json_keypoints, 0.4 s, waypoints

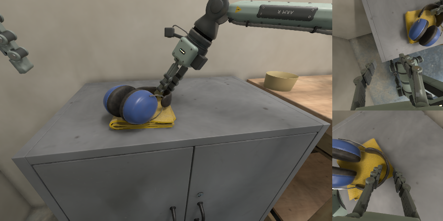R 584 -76 48, 23 48 -85, 69 -69 -20, 34. L 436 222 169, 20 -14 -97, -8 -99 12, 69. Camera 157 -14 220, 86 -13 -50, -16 -99 0
{"right": {"points": [555.6, -133.1, 149.3, 564.8, -57.0, 53.1, 602.2, -94.4, 42.3]}, "left": {"points": [411.1, 239.0, 284.9, 432.1, 178.1, 174.2, 439.3, 266.7, 163.1]}}

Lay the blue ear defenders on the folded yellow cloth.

{"right": {"points": [516.0, -219.1, 245.3, 525.2, -143.0, 149.0, 562.7, -180.4, 138.3]}, "left": {"points": [411.1, 239.0, 285.0, 432.1, 178.2, 174.3, 439.3, 266.7, 163.2]}}
